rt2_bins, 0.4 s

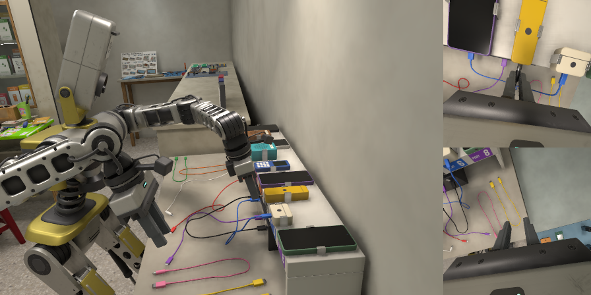R 437 -343 235, 36 7 -93, 20 -98 0, 27. L 572 -35 159, 27 8 -96, 27 -96 0, 9. Base. Camera 687 -812 610, -23 90 -37, 97 23 -6

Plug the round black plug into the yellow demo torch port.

0 128 128 128 128 128 128 193 131 128 128 128 128 128 255 128 128 128
